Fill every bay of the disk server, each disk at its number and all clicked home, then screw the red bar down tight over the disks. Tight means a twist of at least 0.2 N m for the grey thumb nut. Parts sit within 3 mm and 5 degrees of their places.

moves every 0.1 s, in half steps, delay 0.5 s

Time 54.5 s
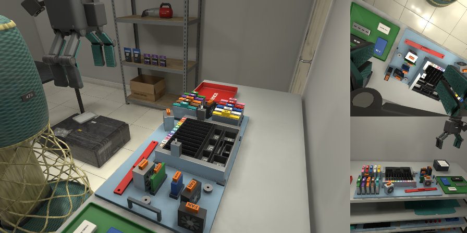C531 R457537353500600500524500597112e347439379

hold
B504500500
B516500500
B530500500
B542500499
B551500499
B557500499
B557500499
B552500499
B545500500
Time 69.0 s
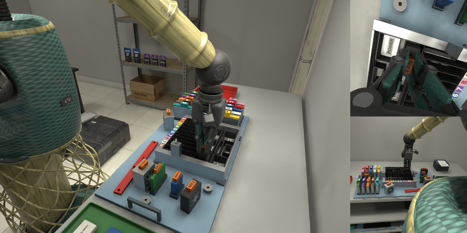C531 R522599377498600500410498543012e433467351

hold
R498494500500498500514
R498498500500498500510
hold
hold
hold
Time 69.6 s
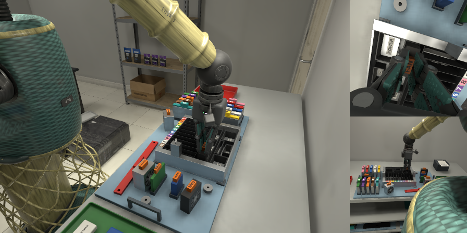C531 R522599377497600500410498543012e433466351

hold
hold
hold
R500484500
R500466498500502498508
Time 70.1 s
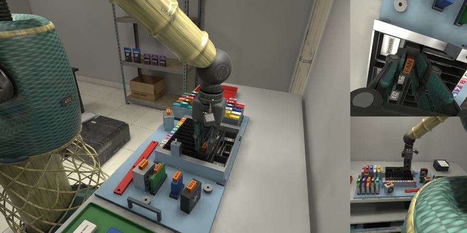C531 R522599377497600500409498542022e433466350

R496454491
R491454480500502500500
R485468456500504500500
R479484433500508500500
R474494420500510500500
R475498416498510500500
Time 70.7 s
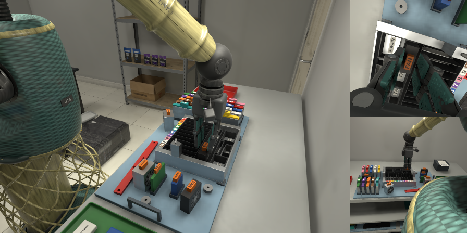C531 R522594376498600500410499543030e431465350

R472500414498508499500
R471504417500508498500
R474514428500508500500
R478528444498508500500
R486542470
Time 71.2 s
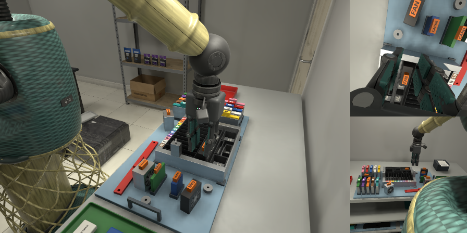C531 R516588358499600500413499549030e420461340

R493544489498502500500
R500536498
R500528500
R500516502
hold
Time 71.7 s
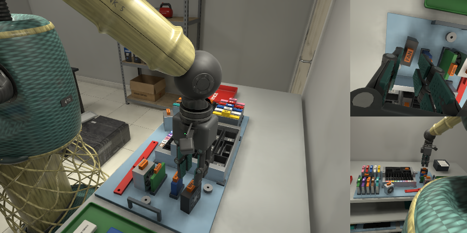C531 R509593341500600500416500555030e415461332

hold
R500498500500500498470
hold
hold
hold
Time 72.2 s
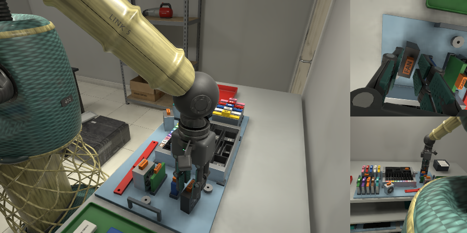C531 R509601340499600499416500555030e419464332

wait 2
R500484502
R500466502
R498448500e471486493
R496438501e467482492
R499428502e465478501
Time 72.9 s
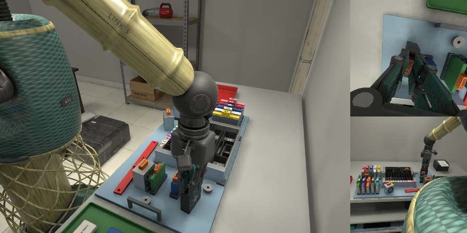C531 R509600340500600499416501555012e419464332

R502424510500498502500e469478508
R515434533500496502500
R525454560500494500500
R534478576500494500500
R534496584500494500500
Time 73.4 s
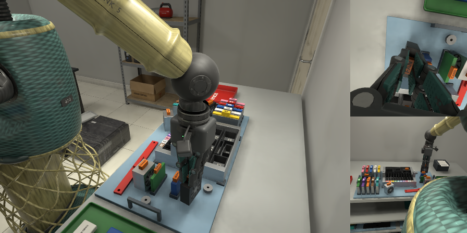C531 R509590340500600499416501555012e413461331

R535500588500494500500
R533500589500494500500
R533500589502494500500
R532498587502494500500
R532500587502494500500
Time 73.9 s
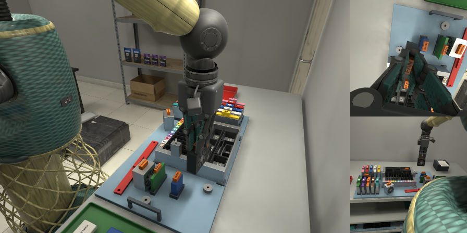C531 R514576352500600499414500552012e411456338

R531504583500494500500
R524520570500494500500
R517538549
R508546525501498498500
R502546508
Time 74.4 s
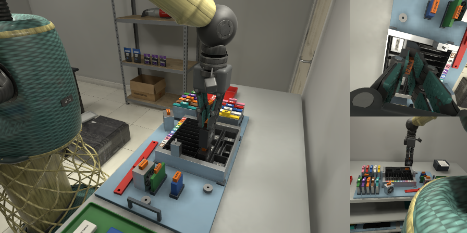C531 R523576376499600499412500547012e422458352

R498538500
R500526500
R500514500
hold
hold
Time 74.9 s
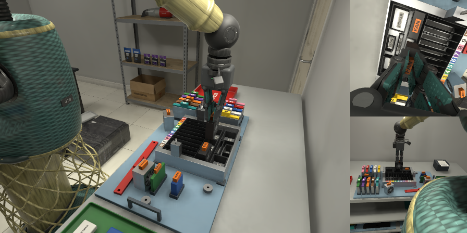C531 R529583392499600499410500543012e431462362

hold
R500500502
R500504502
R500508500500498502500
R500510500
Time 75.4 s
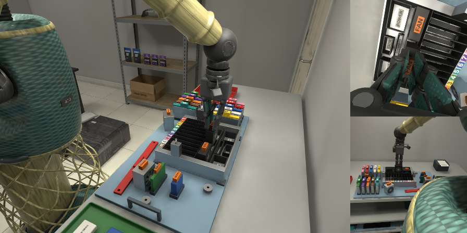C531 R529590392500600499410500543012e434464362

R500510500502500500500
R500510500
R500508500
R500508500
R500510500
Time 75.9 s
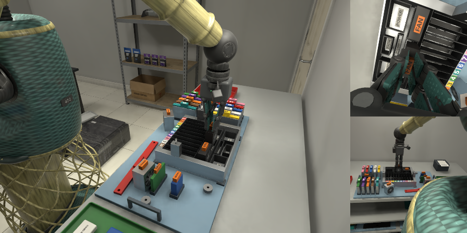C531 R529591392499600500409499542012e435465362

R500512500
R500510500
R499512502
R499514502
R499514502
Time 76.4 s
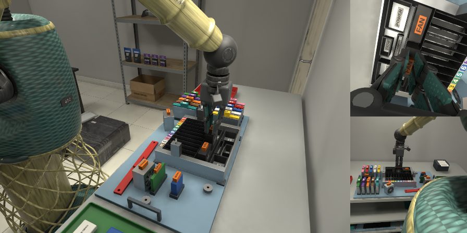C531 R529594392499600500409499542012e436466361

R500512502
R500514502
R500518500
R500520500
R500518500
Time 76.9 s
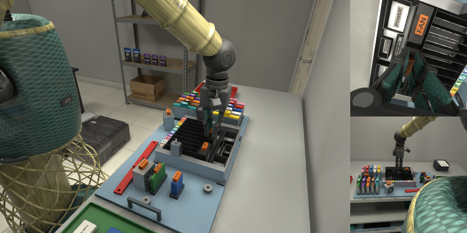C531 R529596392500600500409500542012e437467362

R500518502
R500518502
R500522502
R500526502
R500528502
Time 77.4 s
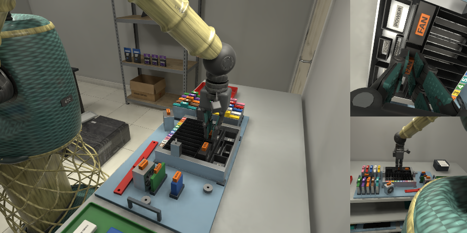C531 R529599392500600500409500542012e439468362

R502502500
hold
hold
R500502502
hold
hold
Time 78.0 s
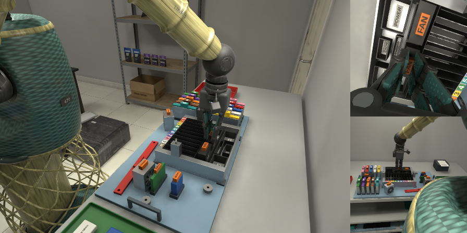C531 R529599392500600500409500542012e439468362

R500506500
R500510500
R500512500
hold
hold
R500504500
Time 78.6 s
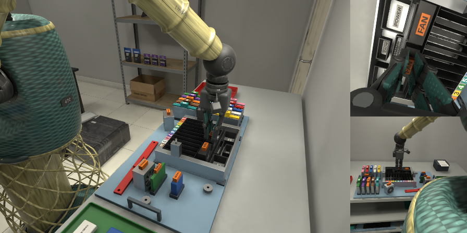C531 R529599392499600500409499542012e439468362

R500498500
R500496500
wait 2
R500498502500500500514
R500500502500500500510
hold
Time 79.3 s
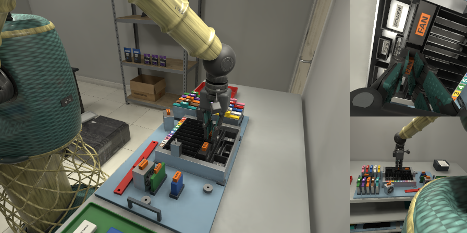C531 R529599392500600500409500542012e438468362

hold
hold
hold
hold
R500484500
R497468497500500500508
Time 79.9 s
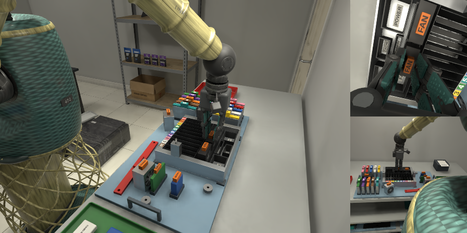C531 R529599392500600500409499542022e439468362

R489456488
R480454476
R468466456
R458482438
R450494426
R448498422498500500500
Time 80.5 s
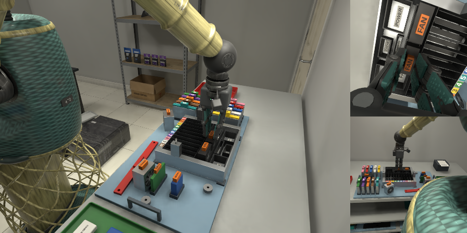C531 R529596391500600500409500542022e437466361

R448500422
R448500424
R447498420
R448500422
R456520439
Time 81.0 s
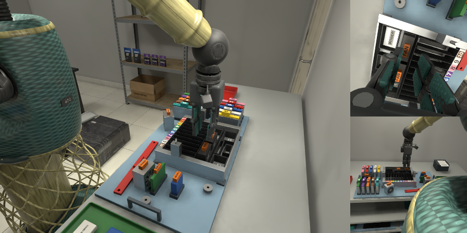C531 R518588376500600500409500542030e422459349

R471542458
R486552477
R496552491
R498542499
R499530502
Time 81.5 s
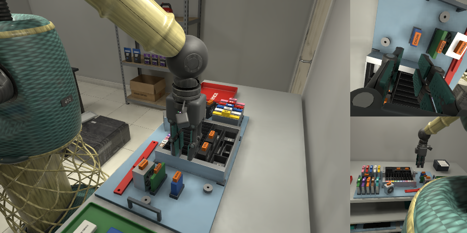C531 R503589355500600500409500542030e410457336

R500516502
hold
hold
R499498502500500500470
hold
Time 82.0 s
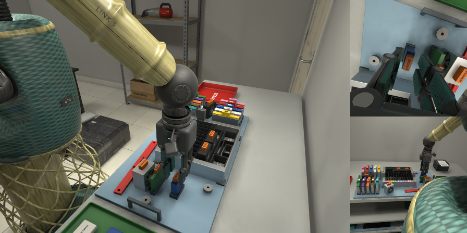C531 R500601350499600500409500542030e415460335

hold
hold
hold
hold
R502484500
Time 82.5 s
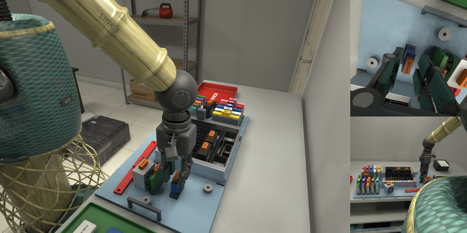C531 R500603350499600500409500542025e416461335

R502466500
R500448500
R501436504
R508426508
R518424516
R540446535
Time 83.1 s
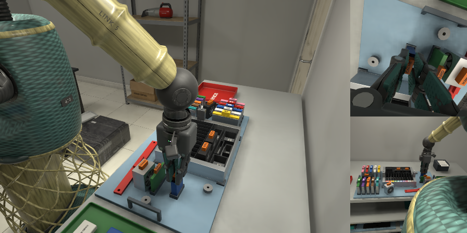C531 R501599350499600500409500542012e414460335

R561472555
R574492564e559516539
R574500566e561520538
R571500563e560522541
R571500563e558524541
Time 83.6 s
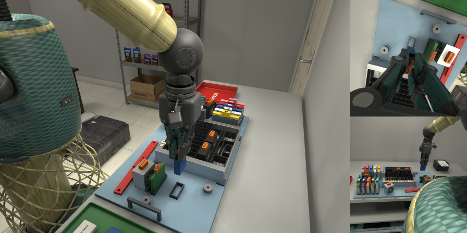C531 R503582353500600500409500542012e407455336

R571502563e556526542
R571504563500500498500e556528542
R564506556
R553512548
R537528534
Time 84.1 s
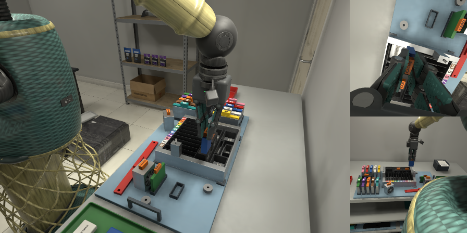C531 R523580369499600499409499542012e422459347

R519540520
R508536508
R500528502
R500514500
hold
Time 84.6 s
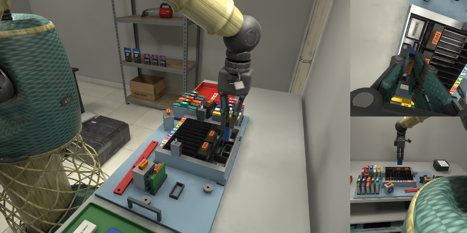C531 R540583385499600499409500542012e437467358

hold
hold
R498502499
R497506497502502501500
R499510494503502503500
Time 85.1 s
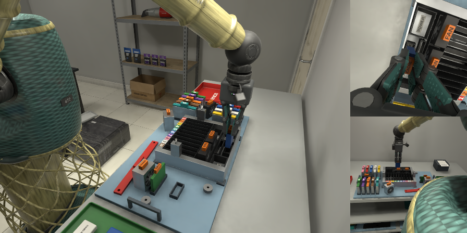C531 R542590386500600499409500542012e442471361

R499510496
R500510500
R500508500
R500508500
R500510500
R500510500
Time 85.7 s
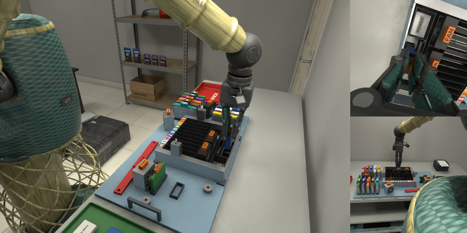C531 R542592385498600501410498543012e442472359

R500510502
R498510500
R500512500
R500512500
R500512500
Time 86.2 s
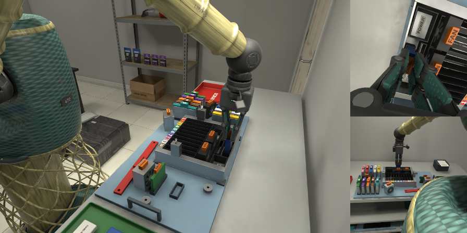C531 R542595385498600501410498543012e444474359

R500512498
R500514498
R500514498
R500512498
R500516498
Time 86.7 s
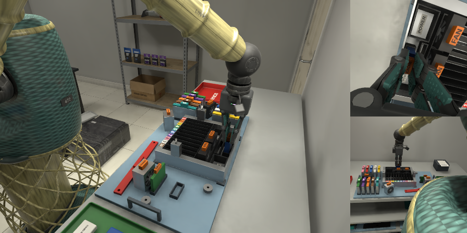C531 R542597386498600501410498543012e445475359

R500520498
R498522499
R500520498
R500518498
hold
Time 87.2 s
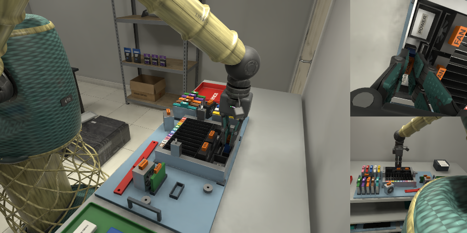C531 R542599386499600501410498543012e446476359

hold
R499506496
R497500497
R497498497
hold
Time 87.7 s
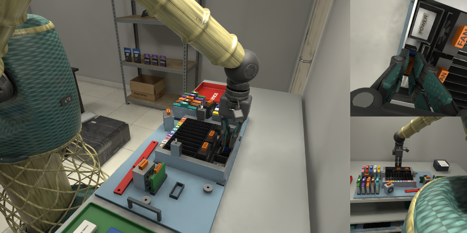C531 R542601386499600501410498543012e447477359

hold
R500496498
R500494498
R500492498
hold
